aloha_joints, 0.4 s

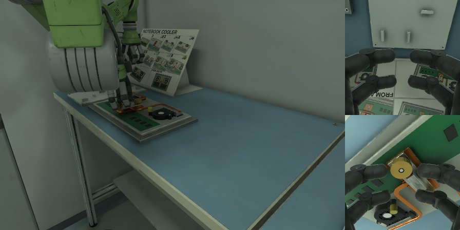R joints -61 -23 19 111 121 133 135, 250 22 40, 17 -5 -98, 58 81 6, 33, tips 19 -24 131, 18 25 130, -18 24 131, -18 -24 130. L joints 17 -2 31 87 113 156 7, 463 317 106, 0 0 -100, -2 100 0, 15, tips 18 15 130, 18 -16 131, -18 -15 130, -18 15 130. Torso joints 839. Base. Camera -62 -585 283, 59 70 -39, 76 -65 -1
[0.302, -0.027, 0.534, 1.515, 1.977, 2.717, 0.125, 0.12, 0.018, 0.015, 0.130, 0.018, -0.016, 0.131, -0.018, -0.015, 0.130, -0.018, 0.015, 0.130, -1.071, -0.393, 0.335, 1.937, 2.109, 2.321, 2.363, 0.26, 0.019, -0.024, 0.131, 0.018, 0.025, 0.130, -0.018, 0.024, 0.131, -0.018, -0.024, 0.130, 0.839, 0.000, 0.000, 0.000]

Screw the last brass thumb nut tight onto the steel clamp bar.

[0.302, -0.027, 0.533, 1.515, 1.977, 2.717, 0.125, 0.12, 0.018, 0.015, 0.130, 0.018, -0.016, 0.131, -0.018, -0.015, 0.130, -0.018, 0.015, 0.130, -1.068, -0.433, 0.402, 1.897, 2.221, 2.192, 1.530, 0.26, 0.019, -0.025, 0.131, 0.018, 0.025, 0.130, -0.018, 0.024, 0.131, -0.018, -0.024, 0.130, 0.839, 0.000, 0.000, 0.000]
